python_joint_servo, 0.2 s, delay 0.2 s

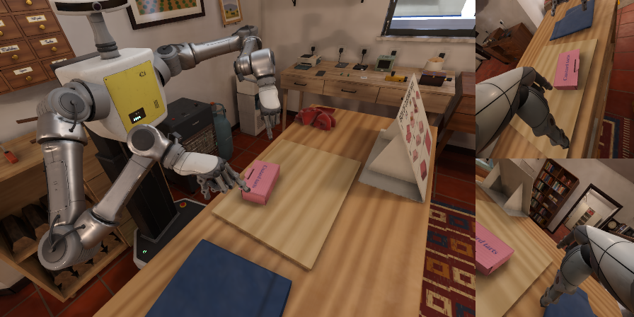R joints 26 42 -25 139 18 -87 46, 589 -215 160, 36 6 -93, 92 15 36, 73, tips 9 -10 133, 16 111 135, 7 47 80, -11 43 71. L joints 78 67 -73 125 81 -58 24, 576 143 156, -8 12 -99, -58 80 14, 73, tips 9 10 133, 16 -112 134, 6 -47 80, -11 -44 72. Torso joints 733. Base. Camera 824 -561 581, -38 70 -61, 90 42 -8
right.servo_j([0.457, 0.741, -0.442, 2.427, 0.307, -1.519, 0.809])
right.gripper.move(0.073)
right.move_thumb(0.009, -0.010, 0.133)
right.move_index(0.016, 0.111, 0.135)
right.move_middle(0.007, 0.047, 0.080)
right.move_ring(-0.011, 0.043, 0.071)
left.servo_j([1.363, 1.167, -1.271, 2.187, 1.416, -1.005, 0.421])
left.gripper.move(0.073)
left.move_thumb(0.009, 0.010, 0.133)
left.move_index(0.016, -0.112, 0.134)
left.move_middle(0.006, -0.047, 0.080)
left.move_ring(-0.011, -0.044, 0.072)
torso.move(0.733)
base.move(0.000, 0.000, 0.000)

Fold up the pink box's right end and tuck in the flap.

finish()
